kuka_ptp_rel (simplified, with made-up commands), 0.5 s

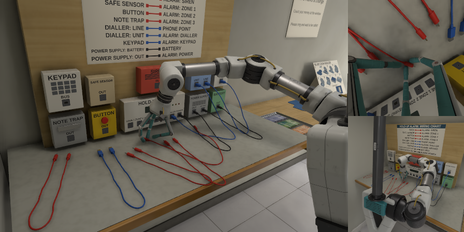R joints 121 2 -104 66 -82 70 -140, 697 186 10, 31 14 -94, 85 39 34, 23, tips 0 -19 167, 16 9 199, -15 9 200. Torso joints 175. Base. Camera -26 717 495, 67 -63 -39, -67 -74 5

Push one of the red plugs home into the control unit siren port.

PTP_REL {A1 -0.05, A2 -0.03, A3 0.02, A4 -0.10, A5 -0.01, A6 0.02, A7 -0.07}
GRIP(1.6)
SET_index({index_x -8.4, index_y -4.5, index_z 0.2})
SET_middle({middle_x 8.0, middle_y -5.4, middle_z -0.4})
